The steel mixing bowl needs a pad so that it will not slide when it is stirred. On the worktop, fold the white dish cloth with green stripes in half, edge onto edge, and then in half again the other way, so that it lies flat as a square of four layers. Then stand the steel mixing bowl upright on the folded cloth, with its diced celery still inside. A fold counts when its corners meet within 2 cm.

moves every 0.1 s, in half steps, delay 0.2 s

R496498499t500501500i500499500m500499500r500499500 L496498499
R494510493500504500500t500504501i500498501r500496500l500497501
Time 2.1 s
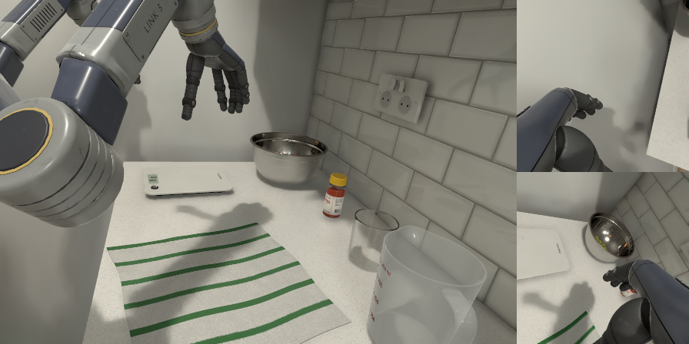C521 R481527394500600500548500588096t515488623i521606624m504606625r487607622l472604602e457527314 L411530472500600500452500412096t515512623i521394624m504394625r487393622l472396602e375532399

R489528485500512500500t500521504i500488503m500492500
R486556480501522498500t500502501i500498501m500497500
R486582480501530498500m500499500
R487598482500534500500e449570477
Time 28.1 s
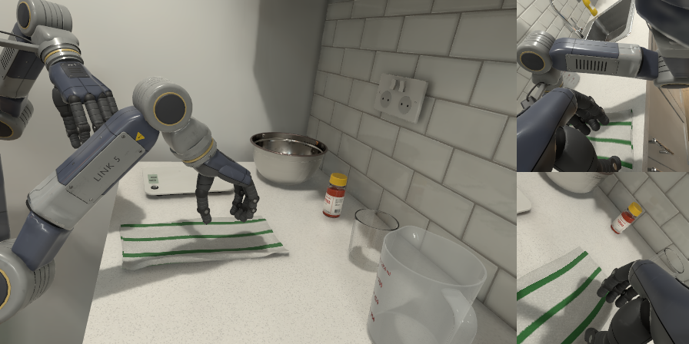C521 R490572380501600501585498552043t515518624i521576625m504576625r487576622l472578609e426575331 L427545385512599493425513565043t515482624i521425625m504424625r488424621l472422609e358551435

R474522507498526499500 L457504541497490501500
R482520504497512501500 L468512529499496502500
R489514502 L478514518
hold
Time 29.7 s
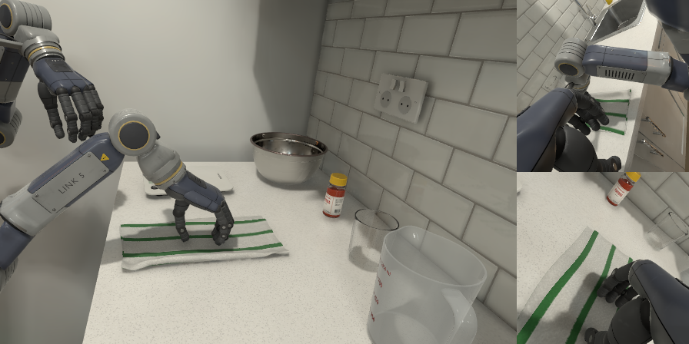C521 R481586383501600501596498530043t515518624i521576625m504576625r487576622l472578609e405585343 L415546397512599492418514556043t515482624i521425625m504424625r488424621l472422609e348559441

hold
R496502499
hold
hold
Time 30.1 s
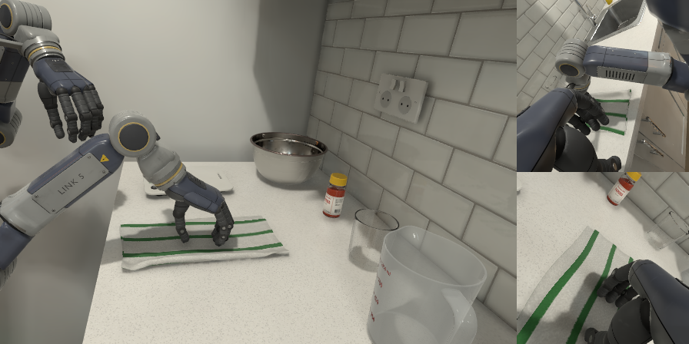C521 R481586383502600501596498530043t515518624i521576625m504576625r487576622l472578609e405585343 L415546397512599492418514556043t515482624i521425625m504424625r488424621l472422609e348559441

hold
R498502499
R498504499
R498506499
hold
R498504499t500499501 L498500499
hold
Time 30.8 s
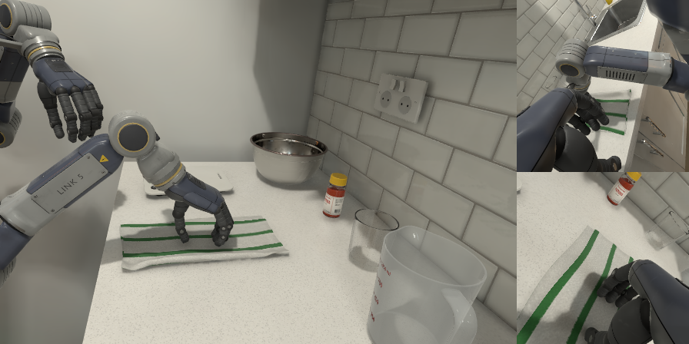C521 R481587383502600501596498530042t515518624i521576625m504576625r487576622l472578609e405585343 L415546397512599492418514556043t515482624i521425625m504424625r488424621l472422609e348559441

hold
Rt500501500i500498500m500499500r500498500l500499500
R498502499t500505500i500495500m500496500r500494500l500496500
R498498499i500495500
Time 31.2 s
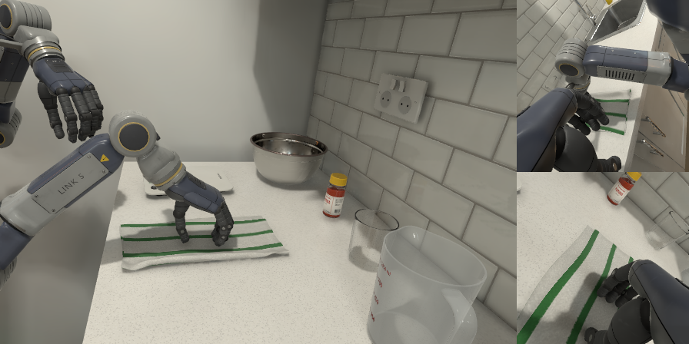C521 R481586383501600501596498530042t515519625i521575625m504576625r487576622l472578609e405585343 L415546397512599492418514556043t515482624i521425625m504424625r488424621l472422609e347559441

R498498499500500500500t500505500i500495500m500496500r500494500l500496500
Rt500505500i500495500m500496500r500494500l500495500
Rt500505500i500495500m500496500r500494500l500495500
Rt500505500i500495500m500496500r500494500l500495500
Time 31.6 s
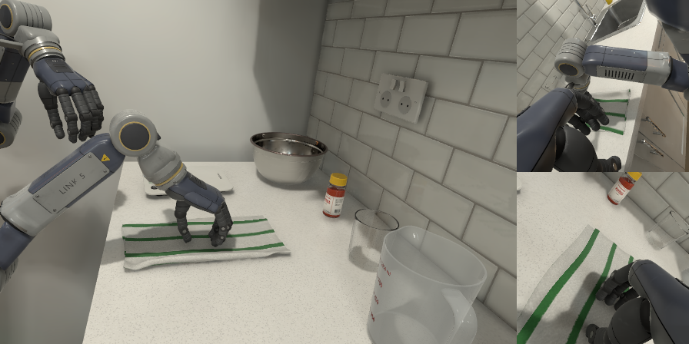C521 R481586383501600501596499530031t515524625i521569625m504570625r487568622l472572609e406585343 L415547397512599492418514556043t515482624i521425625m504424625r488424621l472422609e348559441

Rt500506500i500495500m500496500r500494500l500495500
Rt500506500i500495500m500496500r500494500l501494500
Rt500505500i500495500m500496500r500494500l501494500
Rt500506499i500495500m500496500r500494500l500494500
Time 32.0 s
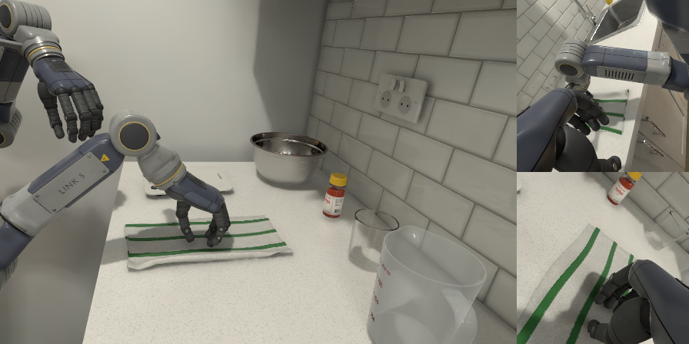C521 R481586383501600501596499530018t515530625i521562625m504565625r487560622l472565609e405585343 L415546397512599492418514556043t515482624i521425625m504424625r488424621l472422609e347559441

R498500499t500506499i500494500m500496500r500494500l500495500
Rt500505500i500494500m500495500r500494499l500494500
R498500499t500504500i500494500m500495500r500494499l500494500
R498502499t500504500i500493499m500495500r500494500l500494500
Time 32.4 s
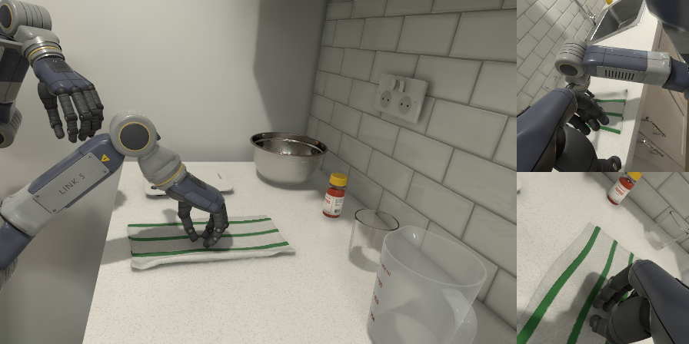C521 R481586383501600501596499530006t515536624i521556626m504560625r487552622l472558610e405585343 L415546397512599492418514556043t515482624i521425625m504424625r488424621l472422609e347559441

R498504499t500505500i500493499m500495500l500494500
Rt500506499i500494498m500495500l500495500
R498504499t500507500m500495500
Rt500507499m500495500
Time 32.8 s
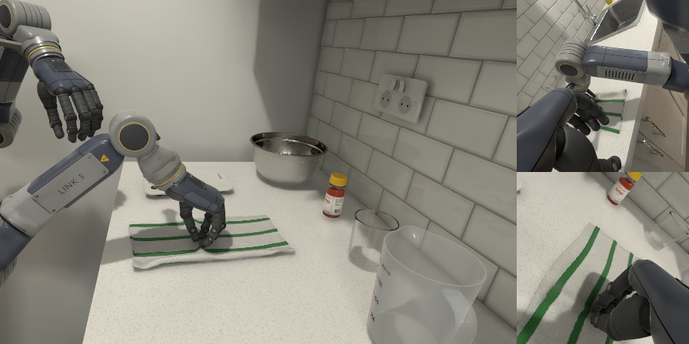C521 R481586383501600501596499530000t515539625i521550626m504554625r487547622l472551610e405585343 L415546397512599492418514556043t515482624i521425625m504424625r488424621l472422609e347559441

R498506499t500508499m500495500
Rt501508497i500497499m500499499
Rt502515495i499494498m500498498
Rt503523492i499490496m501495498
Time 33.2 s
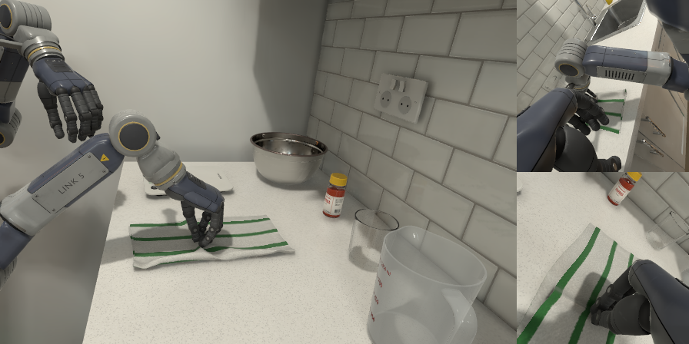C521 R481586384501600501596499530000t513540626i521548625m504549626r487546622l472549610e405585343 L415546397512599492418514556043t515482624i521425625m504424625r488424621l472422609e347559441

Rt504523492m501494498
hold
hold
hold
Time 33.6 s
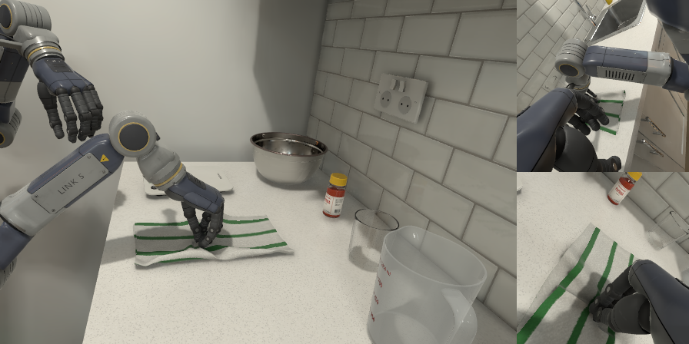C521 R481587383501600501596499530000t514544625i524548625m505549625r487546622l472549610e405585343 L415546397512599492418514556043t515482624i521425625m504424625r488424621l472422609e347559441

R498498499
R498492499t502515494i497493497m500499498r500504500l499503500
R498486499t501497500i498506501m499513502r499515502l498512501
R498478499t502483500i499523502m499521501r499523502l499524501e519496501
R500474500t502479500i499524501m500522501r500522500l501521500e525496501
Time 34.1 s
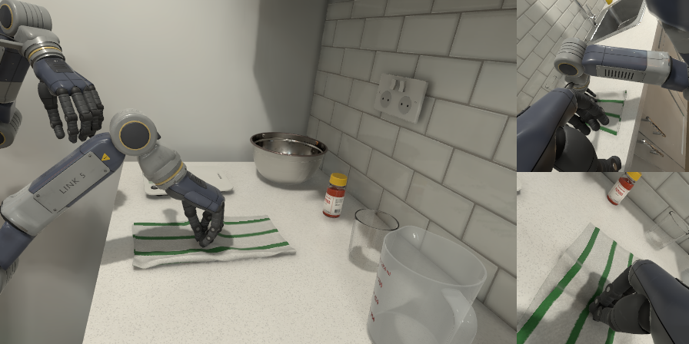C521 R481586383501600501596499530000t514544625i523549625m504550625r487549622l472551610e406585343 L415547397512599492418514556043t515482624i521425625m504424625r488424621l472422609e348559441

R506478502t501478499i499519499m500513498r501512498
R509484504i499510498m500508499r501508498l502508499
R512488502l501505499
R510490502m500502500
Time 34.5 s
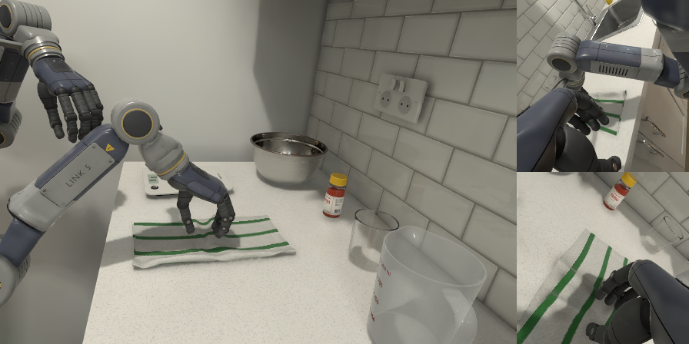C521 R483581384501600501596499529036t515522625i521573626m504573625r487572622l472574610e411584342 L415546397512599492418514556043t515482624i521425625m504424625r488424621l472422609e348559441

R508494501
R506498502
R502498501
hold
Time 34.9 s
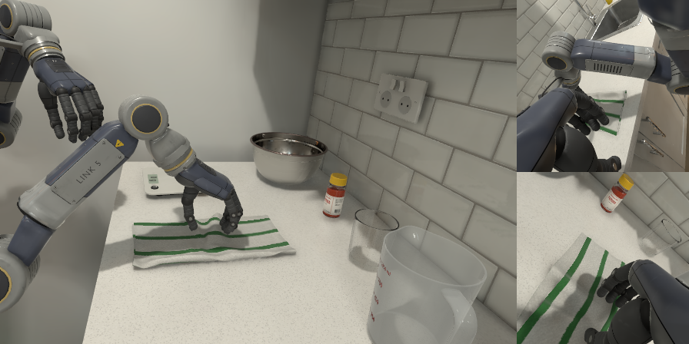C521 R485580384501600501596499529043t515518624i521576625m504576625r487576621l473578609e416582341 L415546397512599492418514556043t515482624i521425625m504424625r488424621l472422609e348559441

hold
hold
R511498506498500499500
R527498512
R551500519
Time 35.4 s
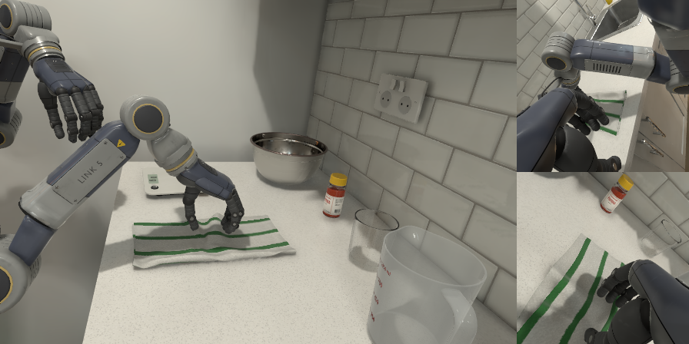C521 R487580385501600500596499530043t515518624i521576625m504576625r487576621l473578609e417582341 L415546397512599492418514556043t515482624i521425625m504424625r488424621l472422609e348559441

R568502523
R574506526
R566510523
R547516516
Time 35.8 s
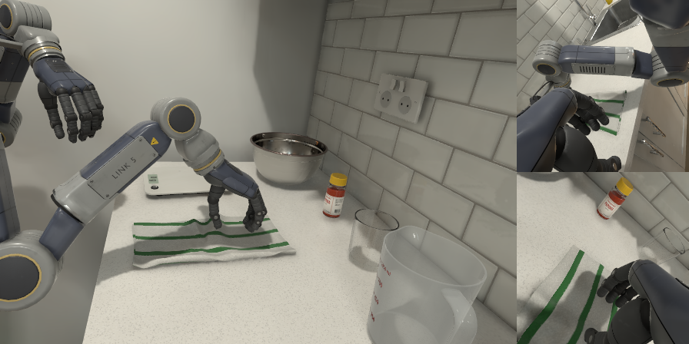C521 R500581390501600500596500530043t515518624i521576625m504576625r487576621l473578609e429577340 L415546397512599492418514556043t515482624i521425625m504424625r488424621l472422609e348559441

R526520510
R511518506
R502514501e498500495
R498512499
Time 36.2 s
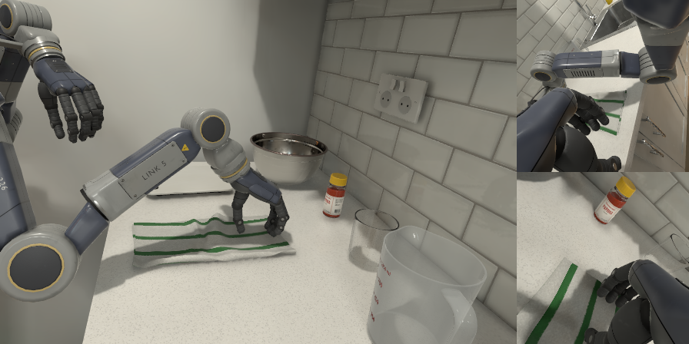C521 R508585392501600500596499530043t515518624i521576625m504576625r487576621l473578609e432575341 L415546397512599492418514556043t515482624i521425625m504424625r488424621l472422609e347559441

R498506499
R502502501
R506502502
R511502504t500501500
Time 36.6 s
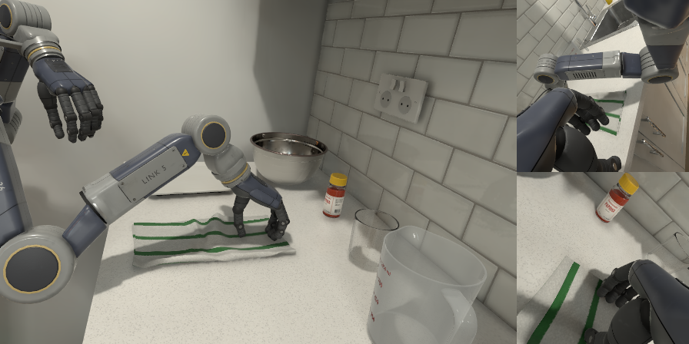C521 R508587392501600500596499530043t515517624i521576625m504576625r487576621l473578609e432575340 L415546397512599492418514556043t515482624i521425625m504424625r488424621l472422609e347559441

R518502504
R521502506
R519502505t500502501
R514502503
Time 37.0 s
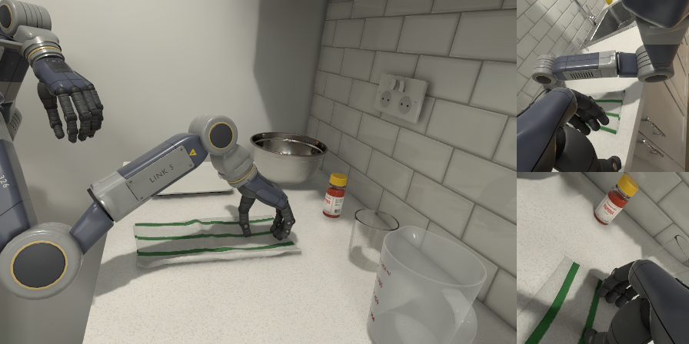C521 R512587394501600500595499530043t515517624i521575625m504575625r487576621l473578609e435573341 L415546397512599492418514556043t515482624i521425625m504424625r488424621l472422609e347559441

R509500504
R504494501
R498486499
R491474496
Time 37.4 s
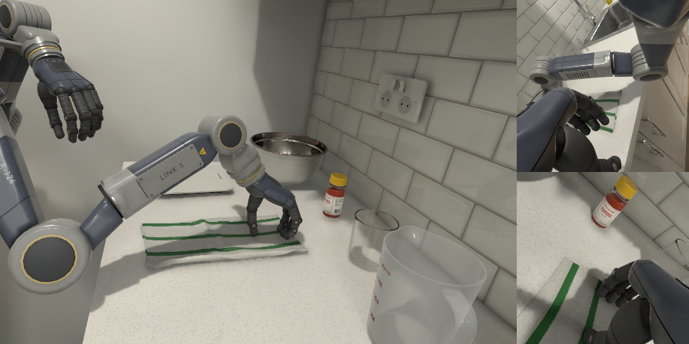C521 R515586394501600500596499530043t515517625i521576625m504576625r487576621l473578609e437572341 L415546397512599492418514556043t515482624i521425625m504424625r488424621l472422609e347559441

R479466494t500500499
R457470484
R436478476
R423488473t500499500
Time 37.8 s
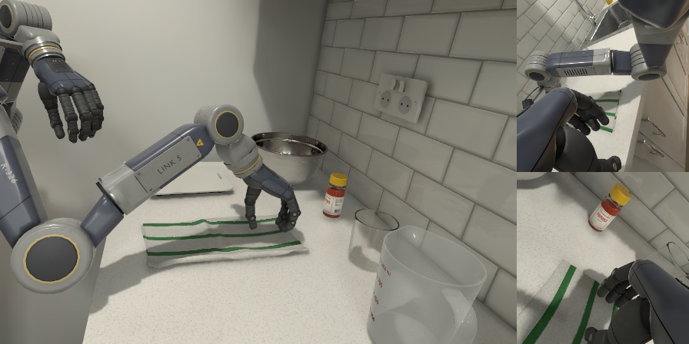C521 R511581393501600500596499529042t515519624i521576625m504576625r487576621l473578609e436572341 L415546397512599492418514556043t515482624i521425625m504424625r488424621l472422609e347559441

R417496471
R429502473e447524493
R448506480
R466508487
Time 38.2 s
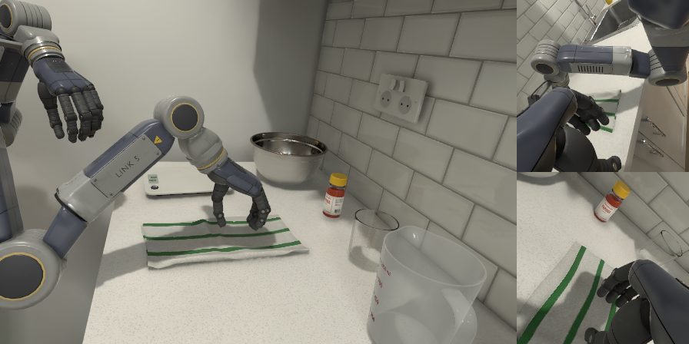C521 R495579387502600500596498529042t515518624i521576625m504576625r487576621l473578609e424579339 L415546397512599492418514556043t515482624i521425625m504424625r488424621l472422609e347559441

R481508495
hold
R496500499
hold
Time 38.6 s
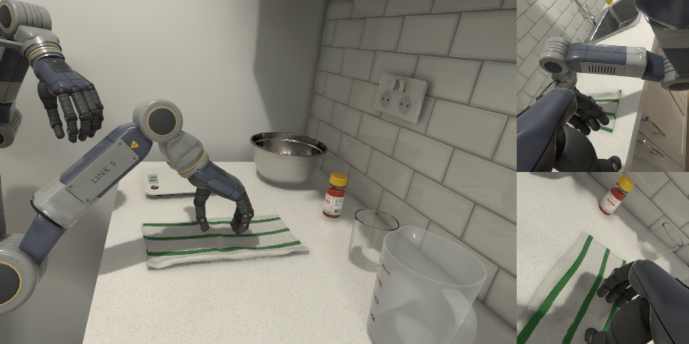C521 R490581386501600500596499530043t515518624i521576625m504576625r487576621l473578609e419581340 L415546397512599492418514556043t515482624i521425625m504424625r488424621l472422609e347559441

hold
R499506497
R499518497
R498526499500498500500
R498524499
R498520499500500500500
